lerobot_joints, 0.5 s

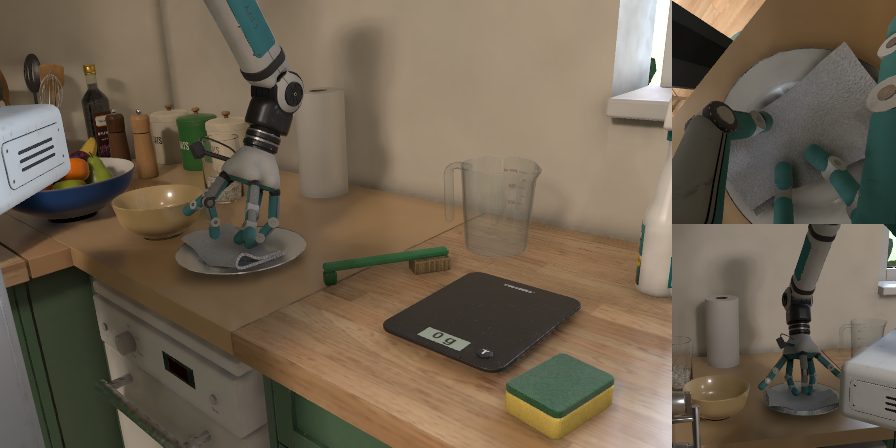R joints 33 55 92 9 60 15, 461 -222 47, -30 35 -89, 51 -72 -46, 43, tips 0 -30 146, 112 -36 131, 17 24 146, -18 23 146, -113 -37 129. Torso joints 863. Camera -507 -408 390, 95 1 -32, -1 -100 -5
{"j1.pos": 33.1, "j2.pos": 55.3, "j3.pos": 91.6, "j4.pos": 8.6, "j5.pos": 59.9, "j6.pos": 14.9, "grip.pos": 27, "thumb_x.pos": 0.0, "thumb_y.pos": -30.2, "thumb_z.pos": 146.3, "index_x.pos": 111.5, "index_y.pos": -35.9, "index_z.pos": 130.5, "middle_x.pos": 17.4, "middle_y.pos": 23.9, "middle_z.pos": 146.4, "ring_x.pos": -17.7, "ring_y.pos": 23.4, "ring_z.pos": 146.0, "little_x.pos": -112.9, "little_y.pos": -36.7, "little_z.pos": 129.2, "t1.pos": 862.7}

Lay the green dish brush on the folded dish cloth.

{"j1.pos": 34.5, "j2.pos": 46.8, "j3.pos": 94.7, "j4.pos": 6.2, "j5.pos": 63.7, "j6.pos": 10.4, "grip.pos": 28, "thumb_x.pos": 0.0, "thumb_y.pos": -30.2, "thumb_z.pos": 146.3, "index_x.pos": 113.0, "index_y.pos": -36.2, "index_z.pos": 129.0, "middle_x.pos": 17.0, "middle_y.pos": 23.6, "middle_z.pos": 146.5, "ring_x.pos": -18.0, "ring_y.pos": 23.7, "ring_z.pos": 146.2, "little_x.pos": -113.2, "little_y.pos": -36.4, "little_z.pos": 128.6, "t1.pos": 862.7}
